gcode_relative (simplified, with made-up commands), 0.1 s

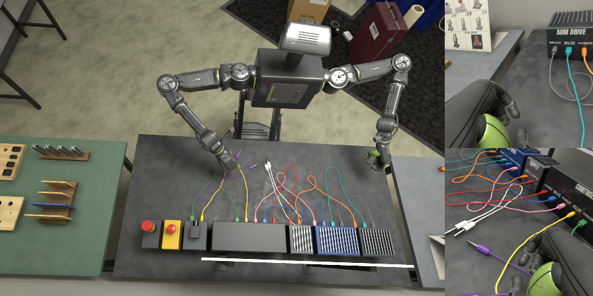R 354 -212 82, -20 31 -93, 83 56 1, 5, tips 18 33 106, 18 62 108, 6 43 74, -10 40 66, -21 39 60. L 366 451 117, 24 -30 -92, -78 -63 0, 5, tips 18 -32 107, 18 -61 108, 7 -44 74, -10 -40 66, -22 -39 60. Base. Camera 790 -334 1258, -40 5 -92, -1 100 6

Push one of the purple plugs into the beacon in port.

T1 G91 G1 X-11.6 Y0.1 Z-6.6 A0.4 B-0.1 C7.8 S5.1
T2 G91 G1 X0.0 Y0.0 Z0.0 A0.0 B0.0 C0.0 S5.3
